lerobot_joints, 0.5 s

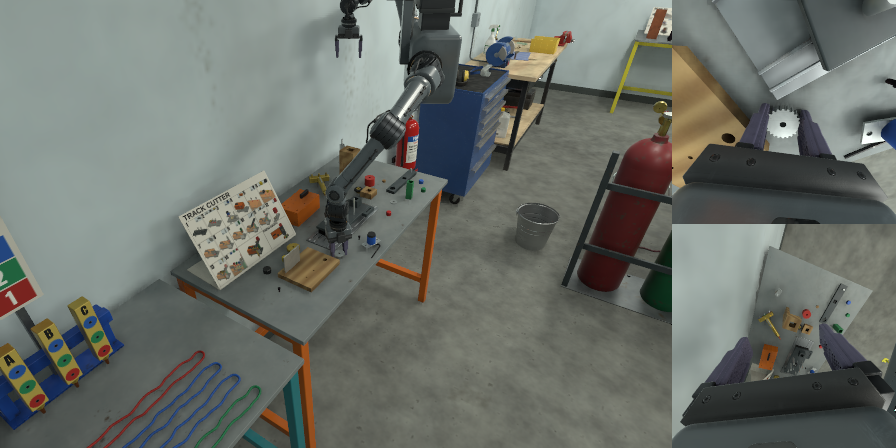R joints -14 141 48 129 -67 50 79, 340 -219 594, 0 0 -100, -100 0 0, 94. L joints 61 62 -118 74 -35 0 -145, 358 519 13, 0 0 -100, -94 -34 0, 41. Torso joints 650. Base. Camera 286 1860 1079, 5 -82 -57, -100 -5 -1
{"right_j1.pos": -13.6, "right_j2.pos": 141.0, "right_j3.pos": 47.8, "right_j4.pos": 129.0, "right_j5.pos": -67.1, "right_j6.pos": 50.4, "right_j7.pos": 78.7, "right_grip.pos": 100, "left_j1.pos": 61.2, "left_j2.pos": 62.1, "left_j3.pos": -117.9, "left_j4.pos": 74.0, "left_j5.pos": -35.2, "left_j6.pos": 0.0, "left_j7.pos": -144.8, "left_grip.pos": 44, "t1.pos": 649.7, "forward.pos": 0.0, "left.pos": 0.0, "turn_left.pos": 0.0}

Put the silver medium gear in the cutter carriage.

{"right_j1.pos": -13.6, "right_j2.pos": 141.1, "right_j3.pos": 47.8, "right_j4.pos": 129.0, "right_j5.pos": -67.1, "right_j6.pos": 50.4, "right_j7.pos": 78.7, "right_grip.pos": 100, "left_j1.pos": 69.0, "left_j2.pos": 70.4, "left_j3.pos": -116.0, "left_j4.pos": 85.5, "left_j5.pos": -43.9, "left_j6.pos": -3.7, "left_j7.pos": -145.1, "left_grip.pos": 33, "t1.pos": 649.8, "forward.pos": 0.0, "left.pos": -0.1, "turn_left.pos": 0.0}
